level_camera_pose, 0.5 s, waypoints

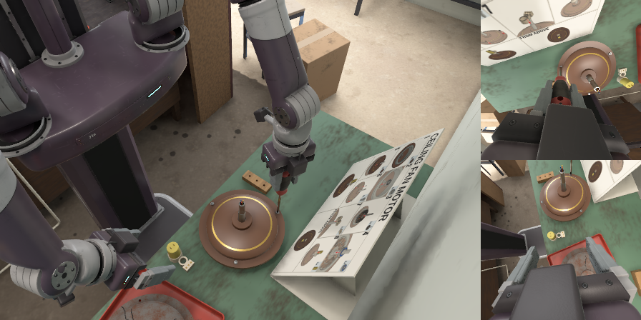R -173 659 272, 39 82 42, 73 0 -68, 94. L 94 664 444, 0 100 0, -91 0 -42, 33. Base. Camera 865, 0 80 60, 100 0 0
R457665318539582542573500432094 L523666361500600500409500458033 B500500500

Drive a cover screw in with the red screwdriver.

L522667361500600500406500535023
